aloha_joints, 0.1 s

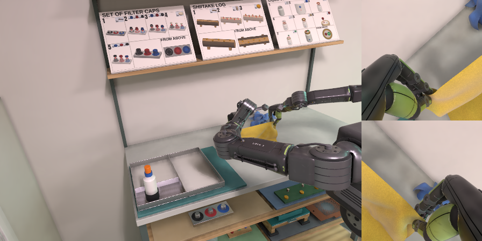R joints 95 26 -101 82 -127 52 -119, 655 -81 123, 20 0 -98, 96 19 20, 0, tips 13 31 123, 23 45 124, 6 45 125, -10 43 56, -22 42 51. L joints 80 30 -76 81 46 -65 49, 663 130 124, 16 0 -99, -98 10 -16, 0, tips 16 -37 124, 24 -48 125, 6 -42 122, -10 -43 56, -22 -42 51. Torso joints 405. Base. Camera -330 694 699, 88 -23 -41, -28 -95 -9
[1.402, 0.526, -1.335, 1.407, 0.809, -1.128, 0.847, 0.00, 0.016, -0.037, 0.124, 0.024, -0.048, 0.125, 0.006, -0.042, 0.122, -0.010, -0.043, 0.056, -0.022, -0.042, 0.051, 1.662, 0.461, -1.768, 1.437, -2.220, 0.916, -2.077, 0.00, 0.013, 0.031, 0.123, 0.023, 0.045, 0.124, 0.006, 0.045, 0.125, -0.010, 0.043, 0.056, -0.022, 0.042, 0.051, 0.405, 0.000, 0.000, 0.000]

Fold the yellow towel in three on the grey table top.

[1.417, 0.505, -1.360, 1.363, 0.855, -1.147, 0.848, 0.00, 0.019, -0.069, 0.107, 0.018, -0.031, 0.117, 0.004, -0.031, 0.115, -0.010, -0.043, 0.056, -0.021, -0.041, 0.052, 1.634, 0.474, -1.781, 1.462, -2.329, 0.882, -2.023, 0.00, 0.018, 0.061, 0.111, 0.018, 0.031, 0.117, 0.004, 0.031, 0.116, -0.010, 0.043, 0.056, -0.021, 0.042, 0.051, 0.405, 0.000, 0.000, 0.000]
